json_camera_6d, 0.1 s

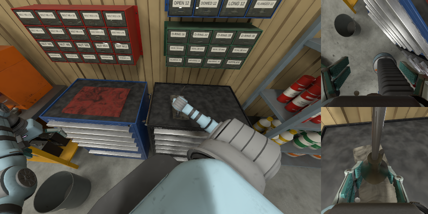R 138 -30 774, 17 -6 98, 97 18 -15, 58. L -506 170 487, 0 65 76, 76 -49 42, 120. Camera 609, 0 -65 -76
{"right": {"position": [0.138, -0.030, 0.774], "rotation": [0.167, -0.982, -0.092, 0.972, 0.180, -0.153], "gripper": 0.058}, "left": {"position": [-0.506, 0.170, 0.487], "rotation": [-0.647, -0.576, 0.499, 0.762, -0.490, 0.424], "gripper": 0.120}}

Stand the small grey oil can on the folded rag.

{"right": {"position": [0.138, -0.029, 0.775], "rotation": [0.167, -0.982, -0.092, 0.972, 0.180, -0.153], "gripper": 0.096}, "left": {"position": [-0.506, 0.170, 0.487], "rotation": [-0.648, -0.576, 0.499, 0.762, -0.489, 0.424], "gripper": 0.120}}
